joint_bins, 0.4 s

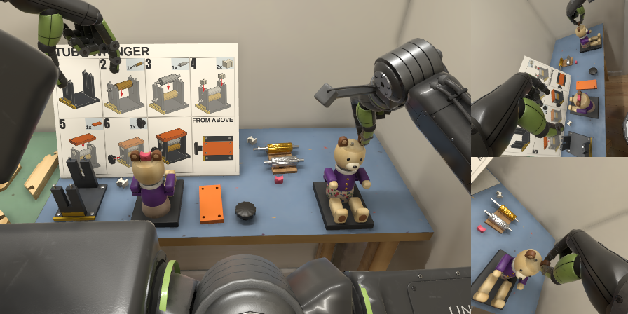R joints 140 93 -115 115 73 -79 18, 420 -469 172, 8 -22 -97, 100 1 8, 0, tips 16 36 124, 16 57 126, 7 45 63, -10 43 56, -22 42 51. L joints 136 31 -95 100 121 -66 18, 389 1 321, 0 0 -100, -57 82 0, 43, tips 15 -7 124, 15 -86 125, 6 -43 74, -10 -41 65, -21 -39 60. Torso joints 283. Camera -109 -205 546, 78 -3 -62, -4 -100 0

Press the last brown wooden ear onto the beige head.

127 128 128 129 127 129 129 0 128 128 128 128 128 128 128 128 128 128 128 128 128 128 128 128 128 128 128 128 128 128 114 128 128 128 128 128 128 128 128 128 128 128 128 128 128 128 128
